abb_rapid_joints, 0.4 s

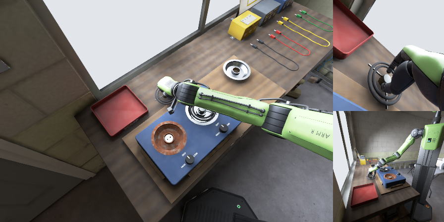R joints 3 36 81 -48 39, 509 -497 44, 11 -23 -97, 84 -50 21, 17, tips 15 24 124, 15 69 125, 6 44 74, -10 40 66. Torso joints 806. Base. Camera 364 -80 696, 15 -45 -88, -96 -30 -2
MoveAbsJ [3.2,35.9,81.3,-47.7,39.1], vmax, fine, tool0;
g_MoveTo 17.1;
Set_thumb [14.7,24.2,124.1];
Set_index [15.2,69.0,125.5];
Set_middle [6.2,43.6,74.0];
Set_ring [-9.9,40.5,66.1];
Set_torso [806.1];
Set_base [0.0,0.0,0.0];

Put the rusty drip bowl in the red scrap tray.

MoveAbsJ [3.4,36.8,84.5,-52.5,41.0], vmax, fine, tool0;
g_MoveTo 17.0;
Set_thumb [14.9,24.5,124.1];
Set_index [14.9,69.2,125.5];
Set_middle [6.1,43.7,74.2];
Set_ring [-9.9,40.5,66.2];
